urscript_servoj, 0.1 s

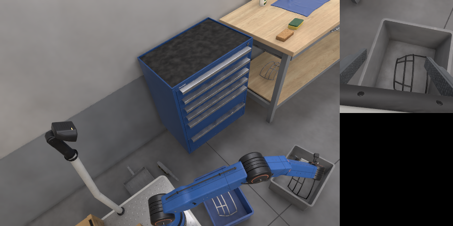R joints 23 61 71 -126 -38 -81, 1252 -337 327, 51 33 -80, 35 -92 -16, 128. Camera 336 -514 1855, 23 61 -76, 81 -55 -20
servoj([0.3984, 1.0590, 1.2426, -2.2042, -0.6640, -1.4191])
rq_move(1)

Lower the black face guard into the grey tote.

servoj([0.3985, 1.0478, 1.2427, -2.2152, -0.6724, -1.4047])
rq_move(0)
